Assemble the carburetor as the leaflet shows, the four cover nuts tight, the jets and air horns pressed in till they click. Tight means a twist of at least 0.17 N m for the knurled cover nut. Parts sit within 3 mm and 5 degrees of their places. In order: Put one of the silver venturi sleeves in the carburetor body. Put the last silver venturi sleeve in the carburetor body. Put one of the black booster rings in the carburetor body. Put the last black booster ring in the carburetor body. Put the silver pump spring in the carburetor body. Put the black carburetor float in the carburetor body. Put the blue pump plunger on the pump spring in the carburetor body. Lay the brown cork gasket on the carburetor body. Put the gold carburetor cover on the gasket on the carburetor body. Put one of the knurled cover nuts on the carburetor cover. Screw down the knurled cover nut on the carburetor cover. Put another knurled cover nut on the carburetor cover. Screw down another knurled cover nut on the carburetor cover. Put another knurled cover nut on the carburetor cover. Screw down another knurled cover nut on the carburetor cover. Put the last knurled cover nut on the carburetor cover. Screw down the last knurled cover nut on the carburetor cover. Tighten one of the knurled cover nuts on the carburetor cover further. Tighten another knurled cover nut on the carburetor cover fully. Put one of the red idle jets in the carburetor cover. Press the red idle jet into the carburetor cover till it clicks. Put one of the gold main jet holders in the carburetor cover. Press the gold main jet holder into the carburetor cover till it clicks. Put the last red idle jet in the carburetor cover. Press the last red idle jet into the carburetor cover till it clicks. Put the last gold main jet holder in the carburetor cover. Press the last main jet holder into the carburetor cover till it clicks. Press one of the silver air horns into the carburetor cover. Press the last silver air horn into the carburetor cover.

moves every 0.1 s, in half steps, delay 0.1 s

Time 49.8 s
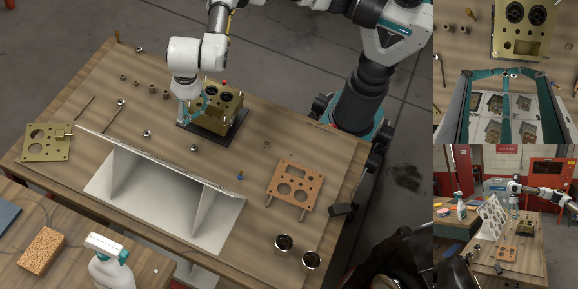C556 R502779464505598517564510424011t500487699i509505699m490506698e532722538

R532488560522512493500
R523514543520510493500
R516524527516508495500
R509518515
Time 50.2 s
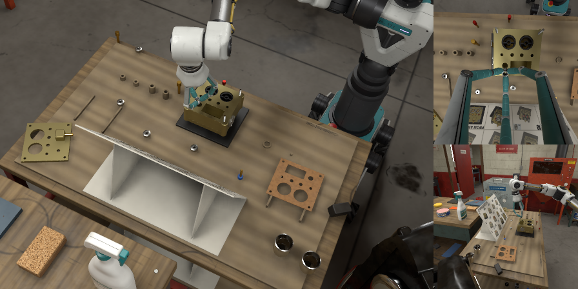C556 R506777473510596527560516422011t500487699i509505699m490506699e532720540

hold
hold
hold
hold
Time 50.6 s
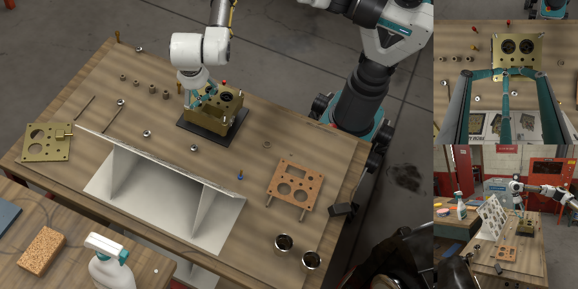C556 R507779474512595530559517421011t500487699i509505699m490506699e531721540

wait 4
R504500500
R504504500498500500500
R504508500e508482493
R502510500
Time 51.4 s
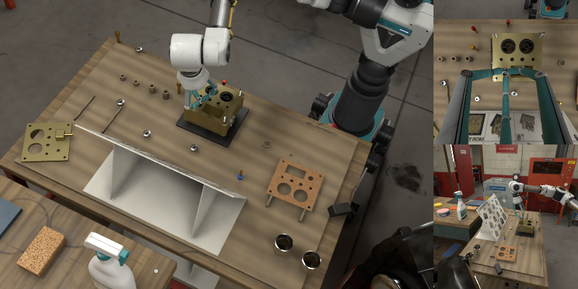C556 R507780474512595529559517421011t500487699i509505699m490506699e531721540

R502508502498500502500
R502508500496500502500
R502508502490500505500
R505504508481500509500
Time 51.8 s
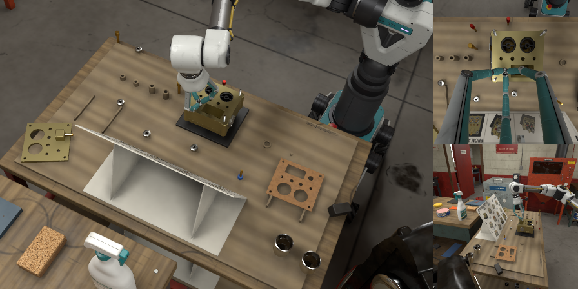C556 R507782474511596527559516421011t500487699i509505699m490506699e532719542

R509500513469500514500i492495497m508493497
R509500519463500518500
R511502519461500519500
R511504515469500514500
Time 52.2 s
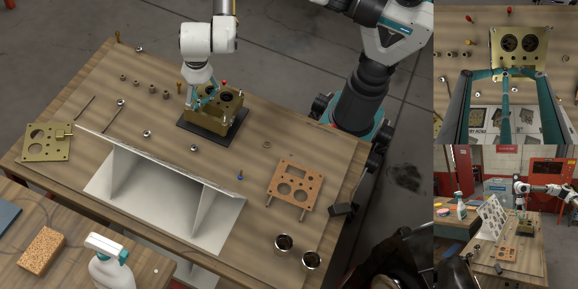C556 R507783475502599510558507419011t500487699i509505699m489505699e528720558

R511506509479500509500
hold
hold
R504498502498500500500
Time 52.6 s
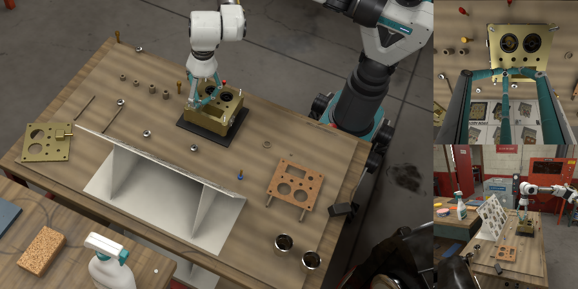C556 R508784476498600501558502418011t500487699i509505699m489505699e526722566

hold
hold
Rm509494496
hold
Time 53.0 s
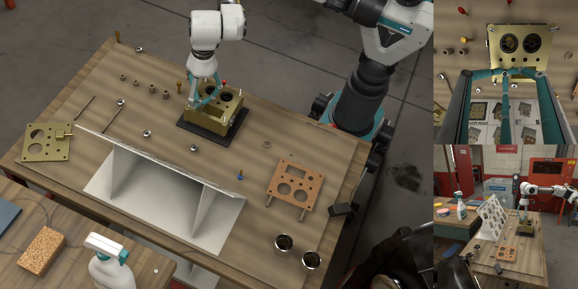C556 R508784476498600501558502418011t500487699i509505699m489505699e526722567

hold
Rt500505499i495496498m506496498
Rt500501500i498499500m502499500
R502498500t500499500i500501500m499500500
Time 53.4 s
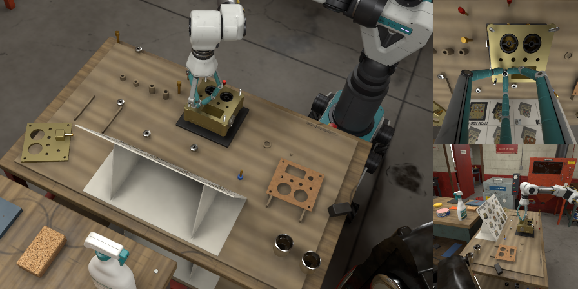C556 R508784476498600501558502418012t500486699i510505699m489506699e526722567

R502494500500498502500i501501500m499501500
R506476496500492502500t500498499i502501499m498501499e505488490
R515454489502484504500t500498500i502501500m498501500e511476481
R538440473502476504500t500496500i503502500m497502500e514470465
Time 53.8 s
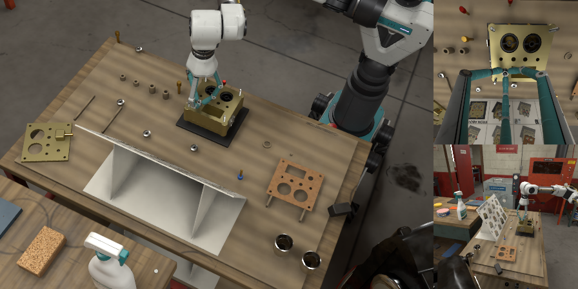C556 R508782475497600501560502420016t500484699i511507699m487507699e527720566

R561436456504470506500i505503500m496502500e519464449
R586448438504468506500m497502500e522464432
R601462425504466506500i503502501e527462424
R615478418504466506500m499501501
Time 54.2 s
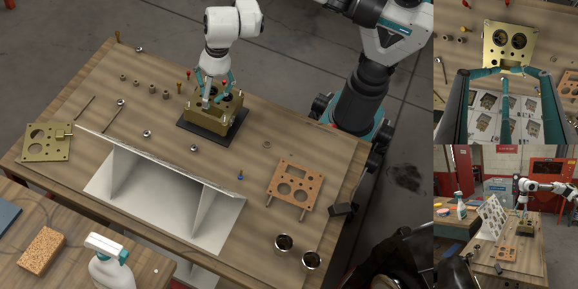C556 R519773467494600503573506432025t500481699i516510699m483509699e530714557

R621490416506464506500
R621498414506464506500e536480405
R621504414506464504500e540484401
R621510414506466504500e545486399
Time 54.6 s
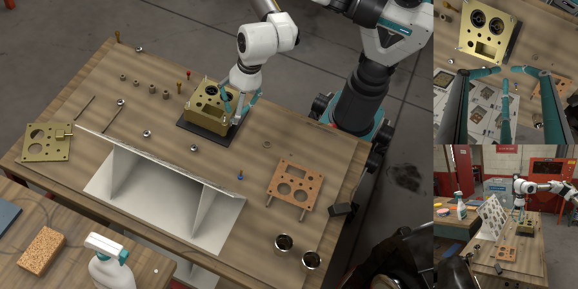C556 R537772454490599505584511447026t500481699i517510700m483510700e536709542

R619514414506466504500e549492397
R618516412504466504500e551500396
R616520410504466504500e559502394
R616522410506466504500e567508389
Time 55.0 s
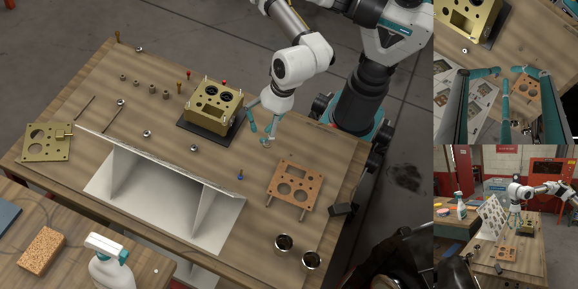C556 R555775440487599506592514465026t500481699i517510700m483510700e545708526

R616522412506466504500e573512389
R617524414506464504500e577518391
R617528416506464504500e581524394
R617530416506466504500
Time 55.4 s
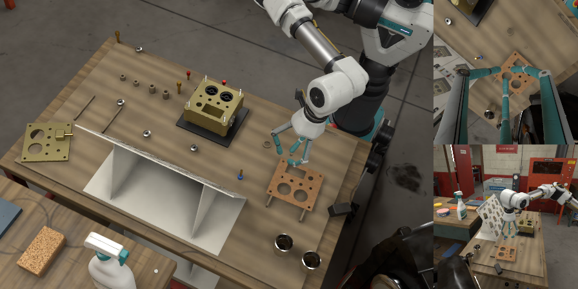C556 R572779426484598508597517484026t500481699i517510700m483510700e557709509

R615534416508466503500t500499501i501500500e599536397
R615538416508466503500e608542401
R613542418508466503500t500497500i503501500m498502500e612550406
R607542427508466503500t500494500i505503500m494504500e613552416
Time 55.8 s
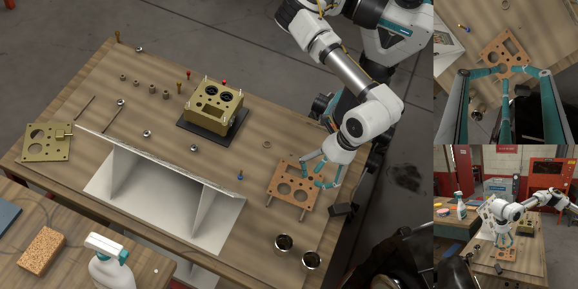C556 R590785413480598509598519503029t500479700i518510700m482510700e574715493

R598542435508466503500t500498500i501501500m498501500e611552426
R581540447508466501500t500495500i504503500m496502500
R565536456508466501500t500498500i502501500m498501500
R544534469508472501500t500492500i507504500m493504500
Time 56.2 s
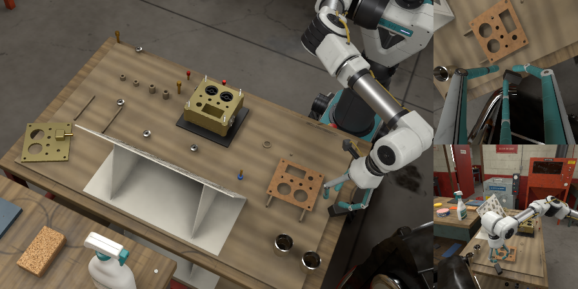C556 R603792403478597511596520522040t500473700i523513700m477513700e590722483

R527532482506480502500t500492500i508504500m492504500
R512522493t500493500
Rm497502500
R502504502
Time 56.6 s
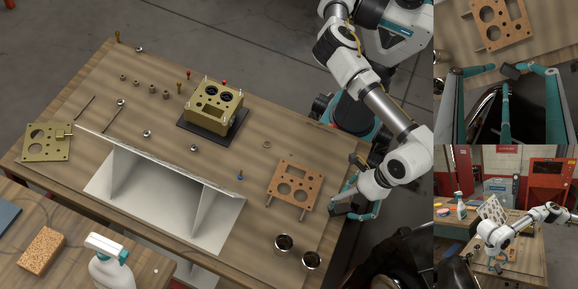C556 R606796401476596511593519531057t500465700i531517700m470517700e595727480

hold
hold
R502498502
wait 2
R506504504494498506500
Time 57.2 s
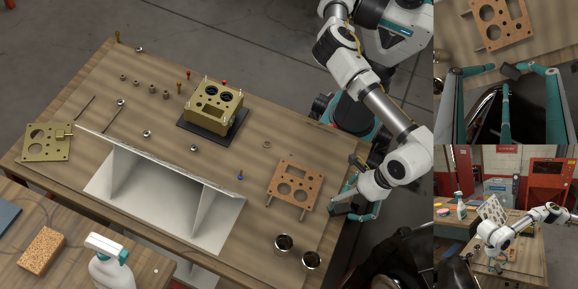C556 R606796401476596511593520531058t500465700i531517700m469518700e595727480

R509512507491498511500
R507518508
R501522508
R496524506e492508501
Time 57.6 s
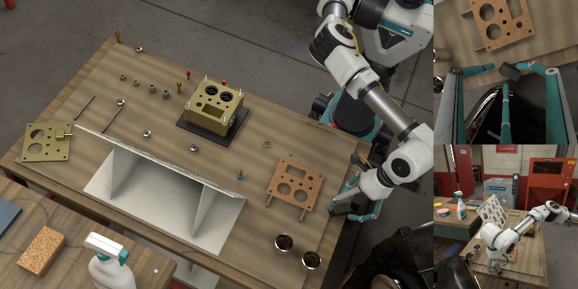C556 R607799402472596507592525531058t500465700i531517700m469518700e592726481

R494524504
hold
hold
R502502502
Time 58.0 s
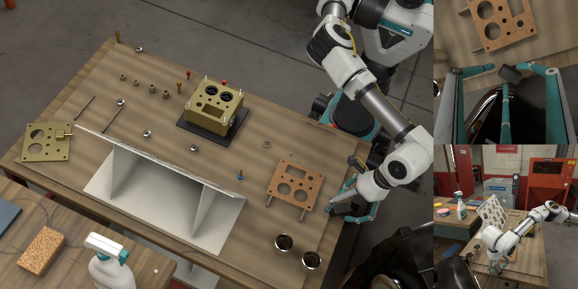C556 R606802402472596507592525531058t500465700i531517700m469518700e591726481

Rt500503500i497498500m503498500
Rt500509500i492496500m508495500
Rt500512500i489494500m511494500
Rt500513500i489494500m511494500
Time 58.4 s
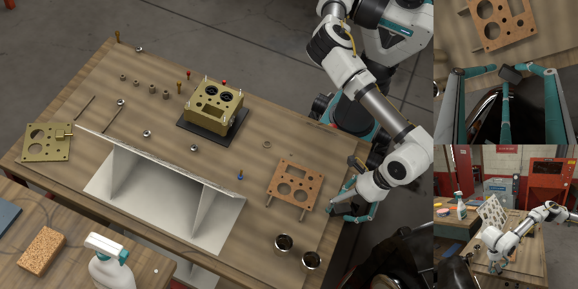C556 R606802402472596507592525531040t500474700i523513700m477513700e591726481

Rt500503499i496498499m504498499
Rt500505498i491495497m508495497
Rt500505498m509495497
Rt500506498i491495497m510495497
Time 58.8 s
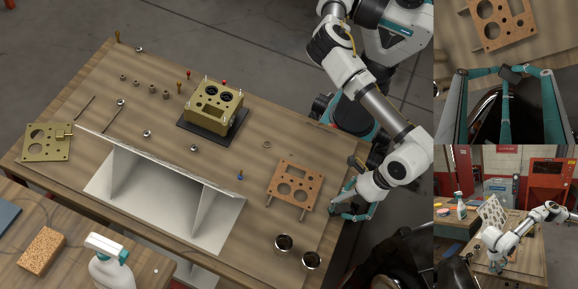C556 R606802402472596507592525531030t500479699i519511699m480510699e591726481

Rt500506499
Rt500505499
hold
hold
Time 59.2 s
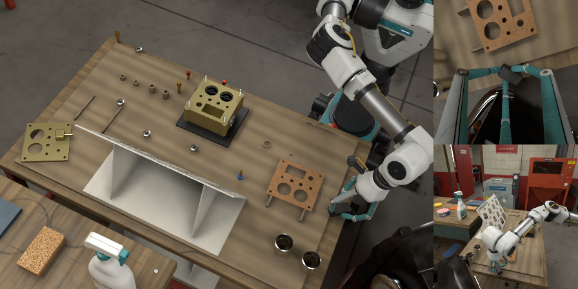C556 R606802402472596507592525531030t500479699i519510699m481510699e591726481

R491480511498504500500
R479462521496510498500
R455444541494514496500
R434438557494518494500e413454554
R412436570493520492500e398448569
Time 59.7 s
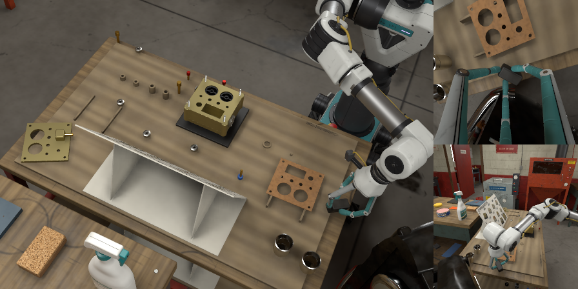C556 R601797405473596506593525526030t500479699i519510699m481510699e582721486

R401436579493520492500i491497498m510496498
R395438585493520492500
R394438587493520492500e396464593
R394440587494520494500e406468594
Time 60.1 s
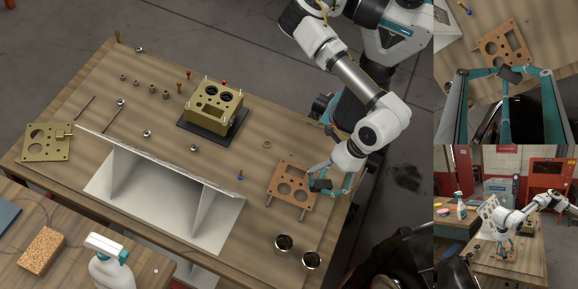C556 R586787417477597505597522514030t500480699i519511699m481511700e564713501

R393442585496522494500e416476594
R393446585496522494500e420484596
R391450585495522492500e424490597
R390452590495520492500e428494599
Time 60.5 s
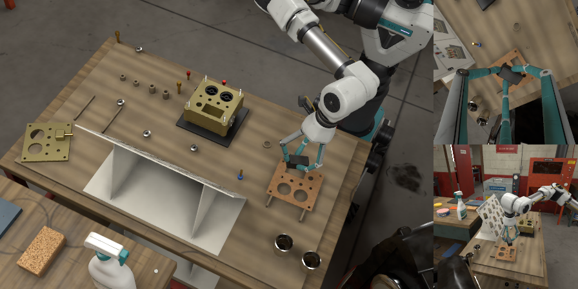C556 R569779430481598504598519502030t500480699i519511699m481511700e550709517

R390456590495520492500e433502601
R388458590498520494500e439508600
R386458592496522494500e445508602
R384462594498522494500e448516600
